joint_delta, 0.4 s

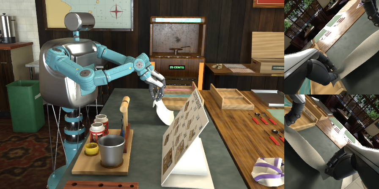R joints 76 27 -58 75 51 -71 24, 651 -158 149, 0 0 -100, 96 28 0, 0, tips 16 38 124, 21 52 125, 5 53 124. L joints 75 6 -61 75 26 -92 63, 614 32 143, 1 0 -100, -98 -18 -1, 0, tips 16 -41 122, 21 -56 125, 4 -56 124. Torso joints 324. Base. Camera 1016 -1549 601, -29 91 -28, 95 31 1

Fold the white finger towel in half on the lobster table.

R530536498584520437556500t501514495i500491497m500497499 L521507521560524437494500t500490496i499508497m500503499 B500500500
